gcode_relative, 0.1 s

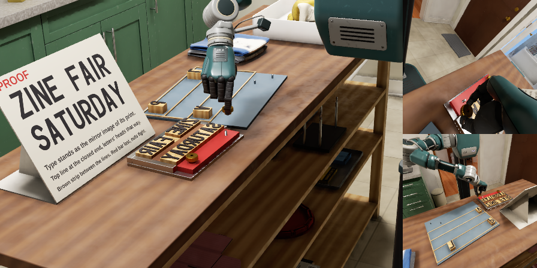R 373 -45 75, 0 0 -100, -41 91 0, 10, tips 16 30 124, 16 65 125, 6 45 62, -10 43 56, -22 42 50. Base. Camera -291 1236 664, 45 -79 -41, -88 -48 -5

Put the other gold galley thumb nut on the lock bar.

G91 G1 X-3.5 Y8.2 Z-2.3 A-0.3 B0.4 C1.0 S0.0
